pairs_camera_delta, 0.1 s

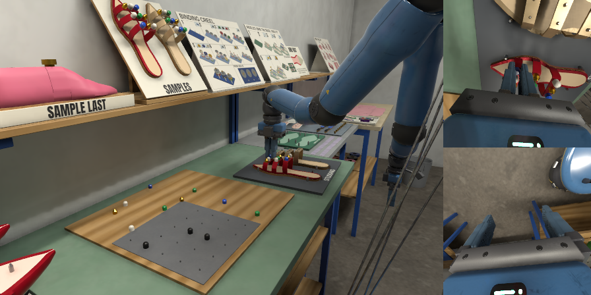R 747 225 1341, 0 96 28, -53 24 -81, 94. L 188 25 1171, 0 96 28, 87 13 -48, 12. Base. Camera 1243, 0 -96 -28

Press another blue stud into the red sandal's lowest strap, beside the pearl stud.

R: position x=+0 y=+0 z=+0 | L: position x=+3 y=+3 z=+1 rotation rx=+0.1 ry=+0.1 rz=-0.1 grip=-12 | base forward=+0 left=+0 turn_left=+0.0
